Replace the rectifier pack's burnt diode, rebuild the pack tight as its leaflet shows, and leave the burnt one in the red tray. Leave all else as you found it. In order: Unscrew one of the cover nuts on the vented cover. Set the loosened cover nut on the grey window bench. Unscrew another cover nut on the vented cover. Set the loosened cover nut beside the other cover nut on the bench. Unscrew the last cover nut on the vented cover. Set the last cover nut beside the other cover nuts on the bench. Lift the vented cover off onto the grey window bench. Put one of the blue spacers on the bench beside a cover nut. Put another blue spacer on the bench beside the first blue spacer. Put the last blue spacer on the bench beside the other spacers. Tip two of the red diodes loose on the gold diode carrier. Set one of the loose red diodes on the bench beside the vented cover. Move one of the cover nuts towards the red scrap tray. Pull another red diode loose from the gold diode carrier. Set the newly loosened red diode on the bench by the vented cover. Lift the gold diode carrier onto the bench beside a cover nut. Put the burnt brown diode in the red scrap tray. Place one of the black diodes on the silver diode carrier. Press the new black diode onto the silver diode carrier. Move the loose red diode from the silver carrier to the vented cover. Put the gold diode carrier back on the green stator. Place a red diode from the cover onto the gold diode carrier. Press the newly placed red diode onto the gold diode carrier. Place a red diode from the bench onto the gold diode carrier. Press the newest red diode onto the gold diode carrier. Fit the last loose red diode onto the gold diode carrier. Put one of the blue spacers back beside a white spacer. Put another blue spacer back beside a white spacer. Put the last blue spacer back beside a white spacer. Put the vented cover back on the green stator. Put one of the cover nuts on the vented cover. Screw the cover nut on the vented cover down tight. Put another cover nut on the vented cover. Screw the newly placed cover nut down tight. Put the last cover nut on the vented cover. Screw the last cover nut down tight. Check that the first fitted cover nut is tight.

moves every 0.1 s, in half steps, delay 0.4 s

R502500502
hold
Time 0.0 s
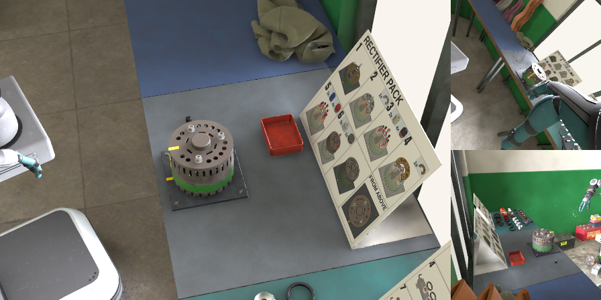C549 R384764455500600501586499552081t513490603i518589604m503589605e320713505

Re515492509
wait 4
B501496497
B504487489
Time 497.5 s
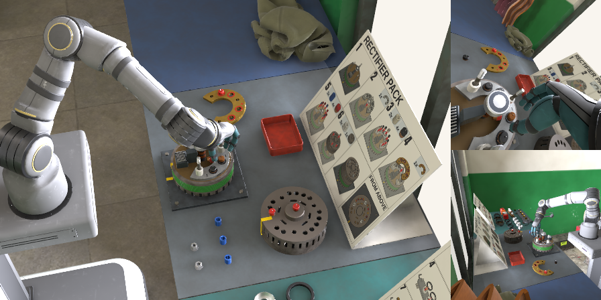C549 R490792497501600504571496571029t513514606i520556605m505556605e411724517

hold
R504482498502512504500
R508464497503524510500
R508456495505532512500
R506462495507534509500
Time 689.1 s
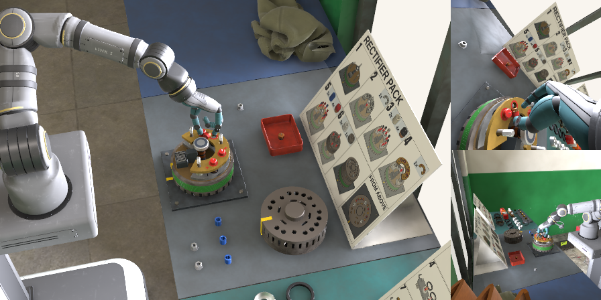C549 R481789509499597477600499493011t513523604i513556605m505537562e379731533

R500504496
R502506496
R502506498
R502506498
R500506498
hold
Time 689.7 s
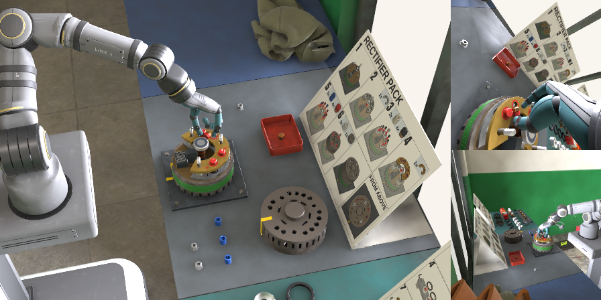C549 R481789509499597477600499493011t513523604i513556605m505537562e378731533

R502504498
R502504500
R502504500
R500504498
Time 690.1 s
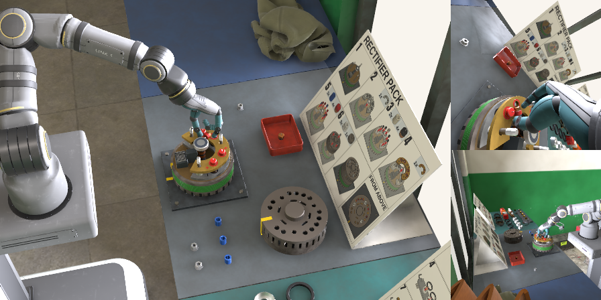C549 R481791509499597477600499493011t513523604i513556605m505537562e379732533

R500504498
R502504498
R502504498
hold
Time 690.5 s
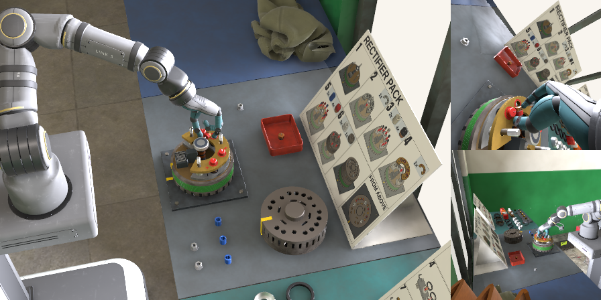C549 R481791509499597477600499493011t513523604i513556605m505537562e379732533

hold
R502504498i499501501
Rt500501500i500500501
Rt500504500i500497500m500500499
R502506498t500505499i500497499m500500498
Ri500496499m500500497
Rt500503499
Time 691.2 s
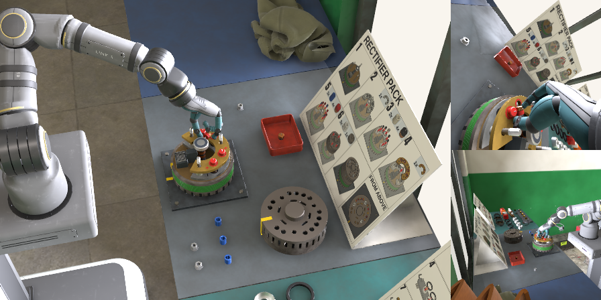C549 R481792509499597477600499493011t513522604i513555605m505537562e379732533

Rm500500497
hold
Rt500501500
hold
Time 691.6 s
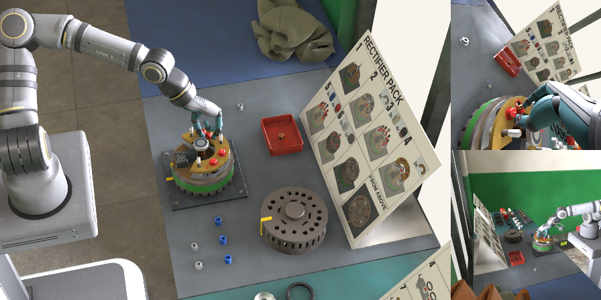C549 R481792509499597477600499493006t513527603i513554605m505537560e379732533

hold
hold
R498502498t500501500
hold
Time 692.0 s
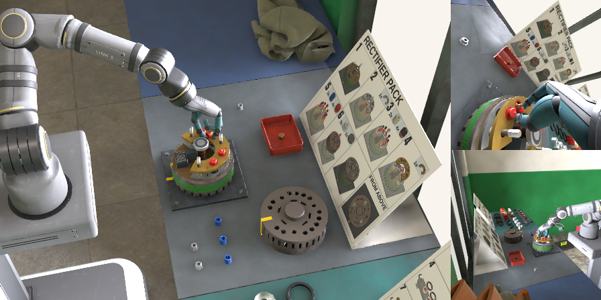C549 R481792509500597477600499493005t513528603i513553605m505537558e379732533

R500500498t500499501i500499500m500500501
Rt500496501i500501500m500500502
Rt500494501i500503500
Ri500504500m500500502
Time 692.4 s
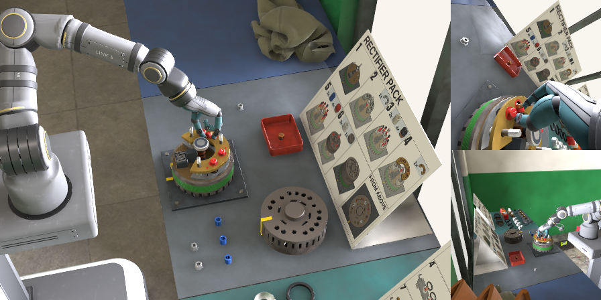C549 R481792509499597477600499493004t513528603i513553605m505537558e379732533

Rt500495500m500500502
Ri500503500m500500502
Rt500497500m500500502
hold
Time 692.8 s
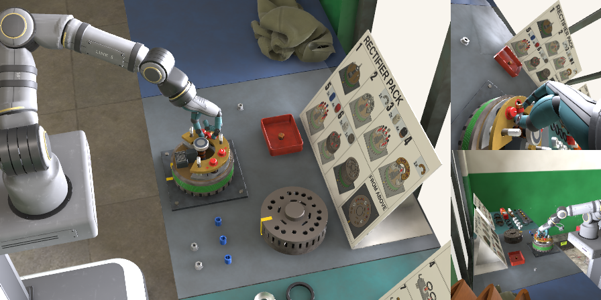C549 R481792509499597477600499493008t513525604i513554605m505537559e379732533

Rt501501500
Rt500505500i500497500m500500499
Rm500500497
hold
R500498498i500497499m500500497
R500496498i500498500
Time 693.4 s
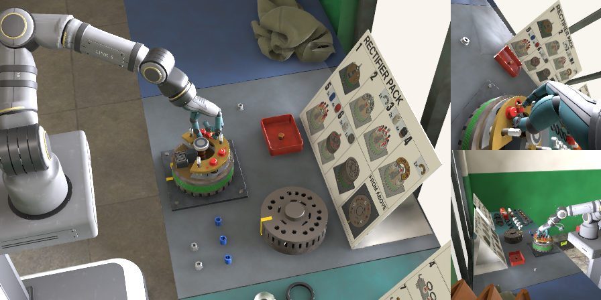C549 R481792509499597477600499493013t512521604i513557605m505537562e379732533

R502494498t500499500i500499500
R502492500t500496500i499503501m500500502
R502490498m500500502
R502488498500502500500i500503500
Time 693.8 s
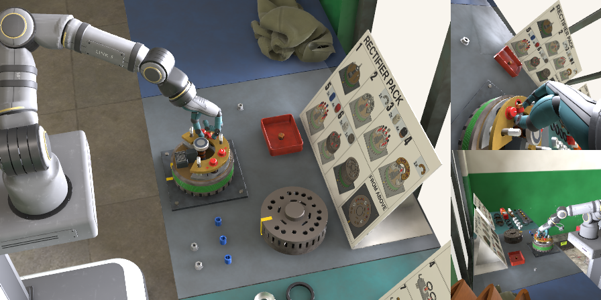C549 R481792509499597477600499493007t512526604i513554605m505537559e379732533

R502486500502508500500m500500502
R504484502506518499500
R504484502508526499500m500500502
R504486502510534499500
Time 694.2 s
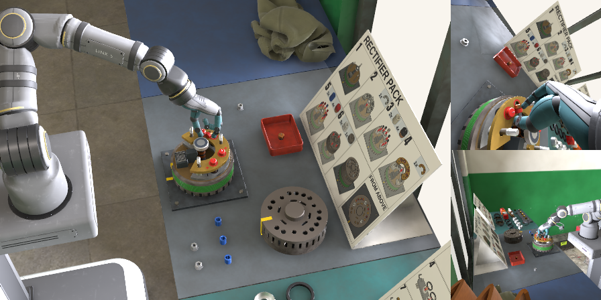C549 R481790509499597477600499493011t512522604i512556605m506536560e379731533

R504490502510536499500
R504496502510538497500
R506498501508538497500
R504498502508540497500e518540520
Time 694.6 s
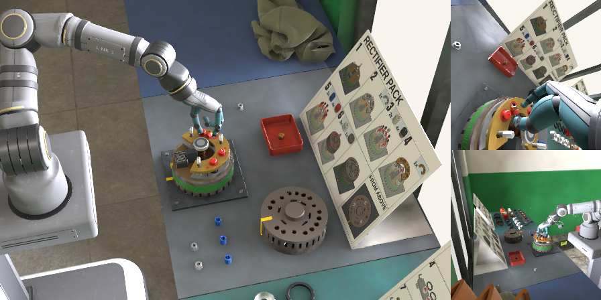C549 R481788509497598480599499483012t512522604i513557605m506536562e379734535

R504500500508540497500
R504500500508538495500i500501500e517526512
R504500500506538495500t500504499i500497499m500500499
R502498500506538495500t501500500i500499500m499500500e516508502
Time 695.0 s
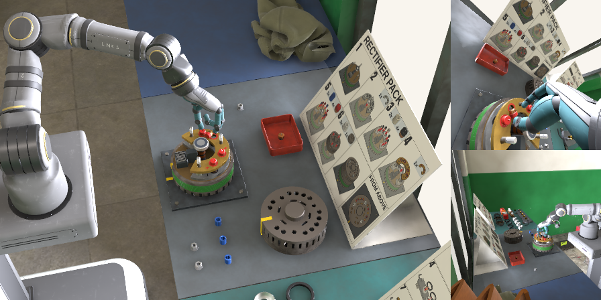C549 R482787510495599487592500460012t512522604i513557605m506536562e382740538

R502500500506538495500t500503500i500498500e516500498
R502500500506538495500t500499501i500501501m500500501e516496496
R502500498504540496500t500502500i500499500m501500500
R502500498504538496500t500499500i499500500e520504500
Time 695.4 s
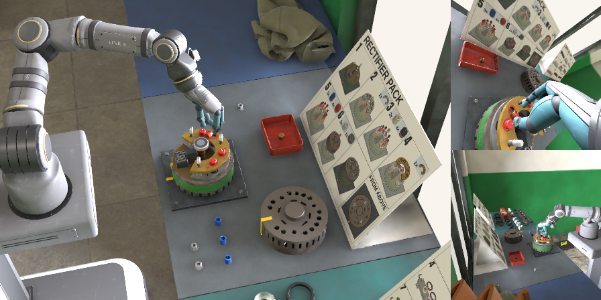C549 R482787510495600493579500439012t512522604i513557605m506536562e385745541

R502500500502532496500t500499500e518498498
R502498498502524498500m499500500
hold
R502500498500506500500
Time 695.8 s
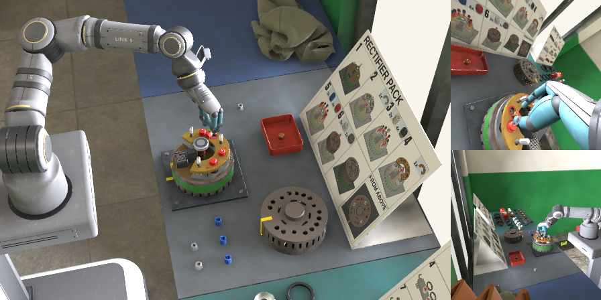C549 R482787510497600497561500421010t513524604i513556605m505536562e388746541

hold
hold
hold
Rt500501500i500499500
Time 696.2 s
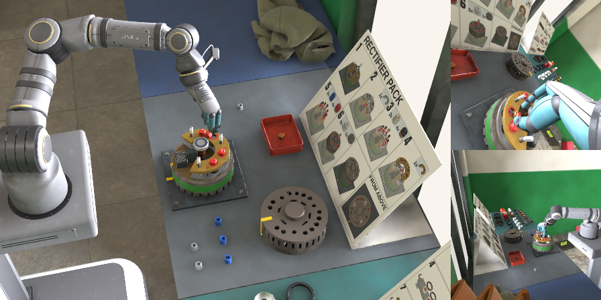C549 R482787510498600499547500412011t512523604i512556605m505536562e391746541

Rt501504499i501497499
Rt500501500i500499500
Rt500503500i500498500
Rt500502500i500498500m500500498
Ri500497499
Rt500498500i500501500m500500501
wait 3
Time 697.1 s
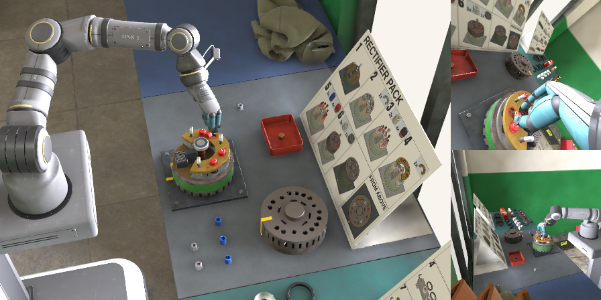C549 R482787510498600498546499411006t513526604i513553605m505536561e391746541

R500502498502500496500
R500504498501500494500
R500506496501500492500
R500506496499500492500e486496499
R500506496499500492500
R500506496501500492500e484490498
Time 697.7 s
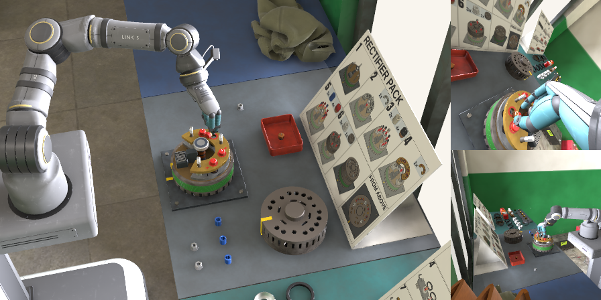C549 R482787510499600499546499411009t513524604i513555605m505536562e391746541

R500508496501500490500e484490498
hold
R500506498499500494500
hold
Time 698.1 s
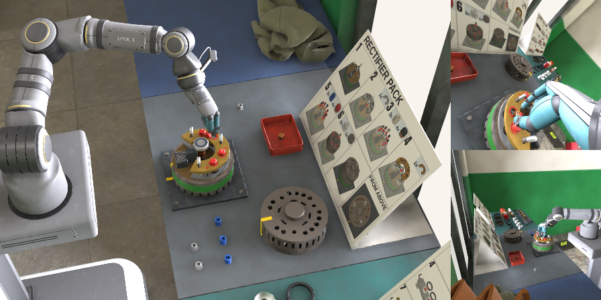C549 R482788510505600499546496411009t513524604i513555605m505536562e387746541

hold
hold
R502500496
R502502496
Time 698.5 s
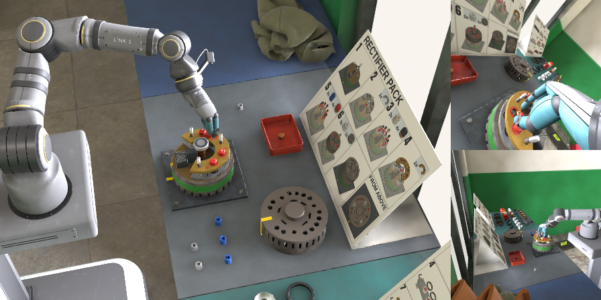C549 R482789510509600499546495411009t513524604i513555605m505536562e386745541

R502504496
R502504498
R502504498
R502506498
R502506498
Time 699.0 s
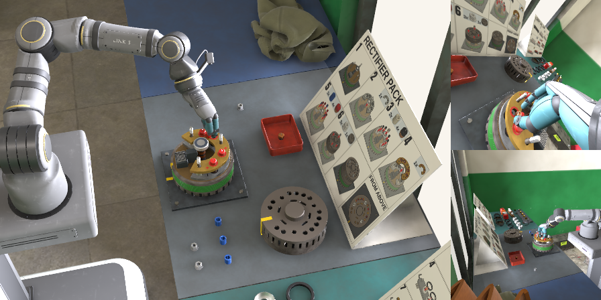C549 R482790510510600499546495411009t513524604i513555605m505536562e385745541

R502504498
R502504498
R502504498
R500504498
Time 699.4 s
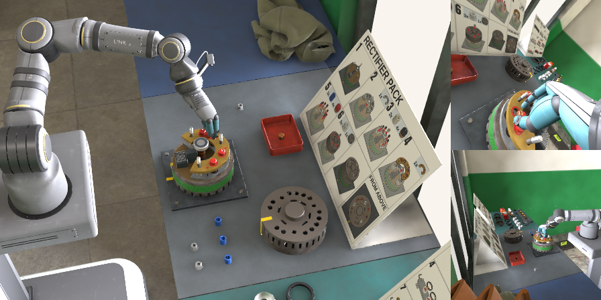C549 R482791510510600499546494411009t513524604i513555605m505536562e385745541

R500504498
hold
hold
hold
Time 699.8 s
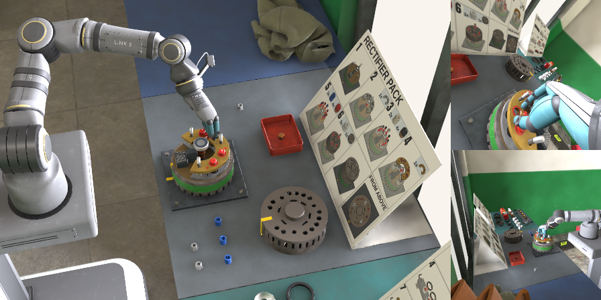C549 R482792509510600499546494411009t513524604i513555605m505536562e386746541

R500502496t500502500i500499500
Ri500498500
Rt500506499i501495499m500500498
R502502498t500506499i501495499m500500497
Rt500506499i501495499
R502502498i500496499m500500497
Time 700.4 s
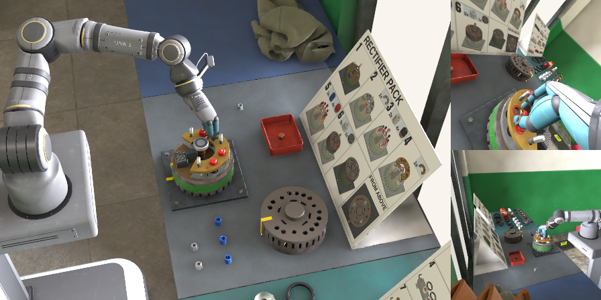C549 R482792509510600499546495411008t513524604i513554605m505536562e386746541

hold
Rt499505499i500496499m500500497
hold
Ri500497499m500500497
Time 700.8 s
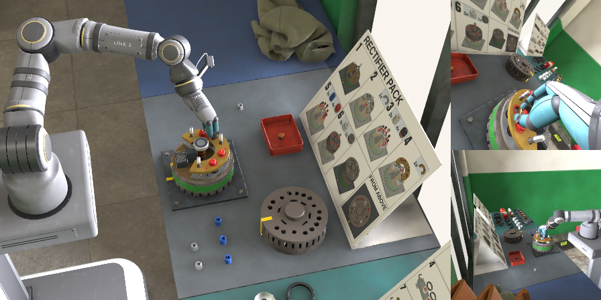C549 R482792509510600499546495411004t514527604i514551605m505536560e385746541

Rt500503499
Rt500504499i501497499m500501498
hold
hold
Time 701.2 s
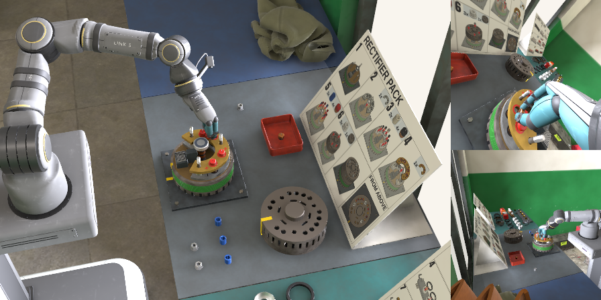C549 R482792509510600499546495411001t513529604i513549604m505536557e385746541

R502500498
hold
R502498500
R502496500t500501500i500499500
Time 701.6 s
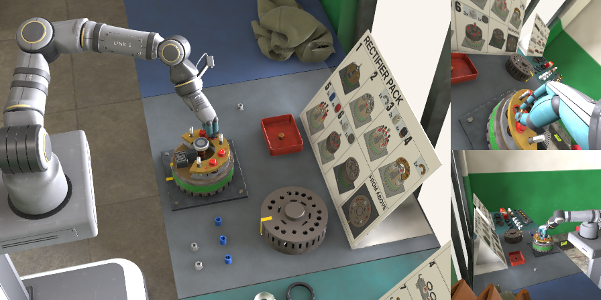C549 R482792509510600499546495411000t514530604i514549604m505537554e385746541

R502496500i499500500m500500501
R504496500m500500502
R504496500i500499500
R504496502i500498500m500500502
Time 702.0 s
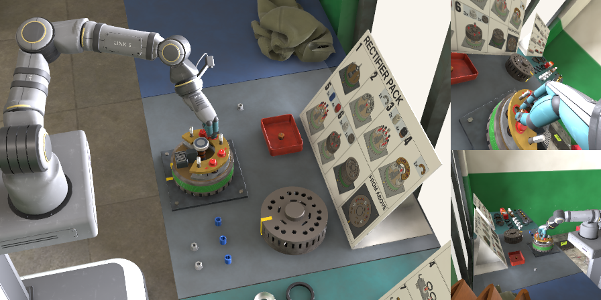C549 R482792509510600499546495411000t513530604i514549604m505537554e385746541

hold
R504496502
hold
Ri500498499
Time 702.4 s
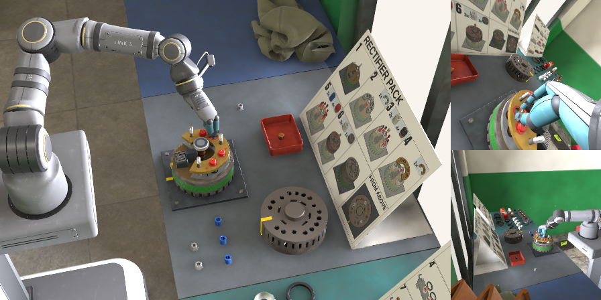C549 R482791510510600499546494411001t513530604i513550604m505537556e386746541

R502500500
Rt500502500
hold
Ri500498500
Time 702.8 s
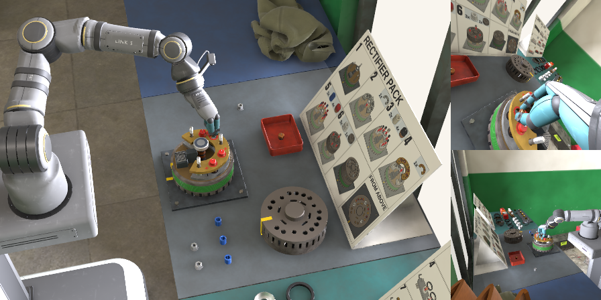C549 R483791510510600499546494411001t513530604i513549605m505537557e386746541

hold
hold
R502498500t501503499i501497499
R502496500
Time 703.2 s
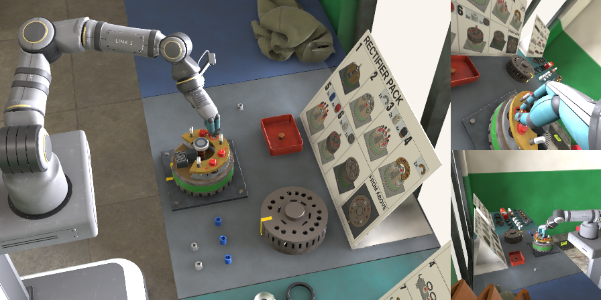C549 R483791510510600499546494411001t513530604i513549604m505537557e386746541

R502496504
R501496506
R501496508
R501496508
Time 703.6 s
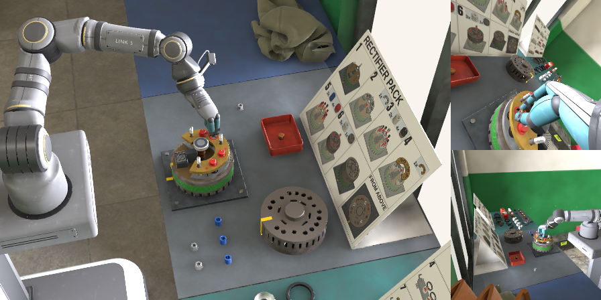C549 R483791511510600499546494411000t514530604i514548605m505537557e386746541

R503496514
R506498518
R506498523500500502500
R507498525
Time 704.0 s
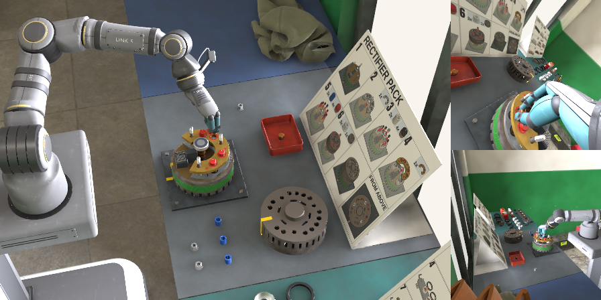C549 R483790512510600499546494411000t514530604i514549605m505537557e386746541

R509498527502500502500
R509498529502500502500
R509498529
R511500527500500502500
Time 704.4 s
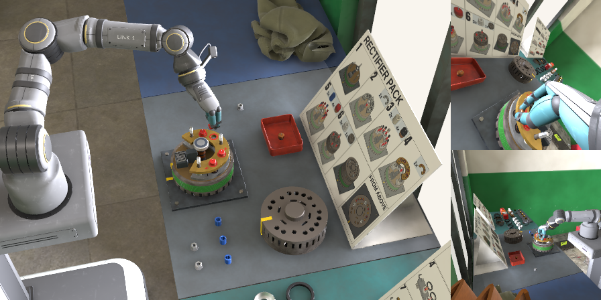C549 R484790516509600499546495411000t514530604i514549605m505537557e387746541

R515504529502500504500e520496496
R517506530e525490491
R519510530502500504500
R521514528500498504500
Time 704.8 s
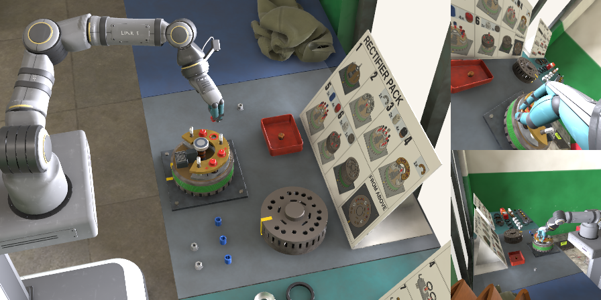C549 R485789521508600499546496411000t514530604i514549605m505537557e389747541

R523518526500498504500
R523522526500500504500
R523522526502500504500t501504499i500497499
R523524524502500504500i500496499
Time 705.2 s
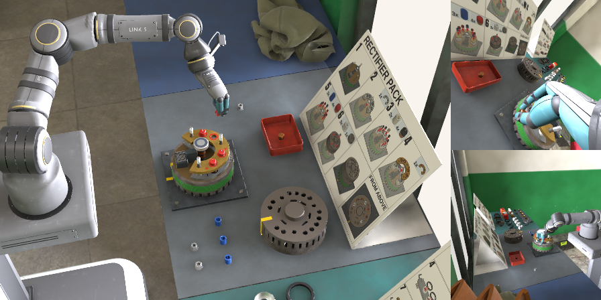C549 R488791527506600500546497411000t514530604i514549605m505537557e393746540

R520526522500500504500t500505499i500495499m500500499e532508495
R520528520t500506498m500500498
R518528518t500504499e527504491
R516530516t500505499
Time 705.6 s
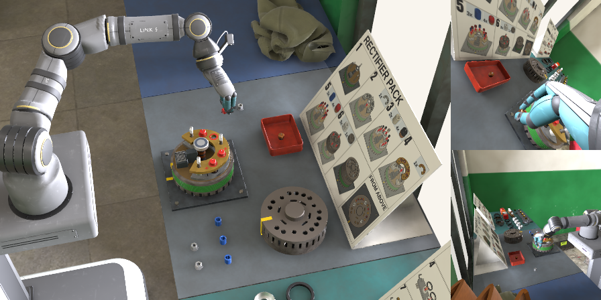C549 R492795533503600500547499411000t514530604i514548605m505537557e399749540

R512526515502500500500t500502499i500497499
R509522511m500500501
R507522511t500502499i500498499m500500502e514504497
R507520509t500502500i500499500m500499503
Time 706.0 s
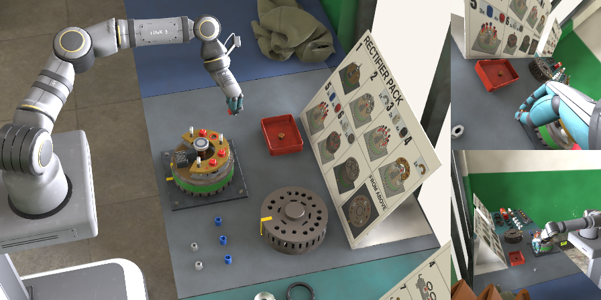C549 R496800537501600500546499411000t514531604i513548605m505537555e405751539

R507520507t500503499i500497499
R507522507m500500501
R507524507e512508497
R506524503
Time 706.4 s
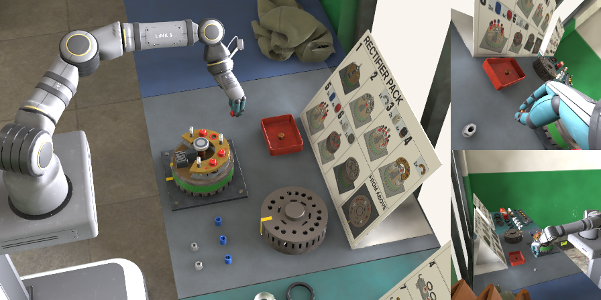C549 R497805540501600500546500411000t514530604i513549605m505537557e408753538

R504522504
R502522502e508502497
R502520502
R504514500
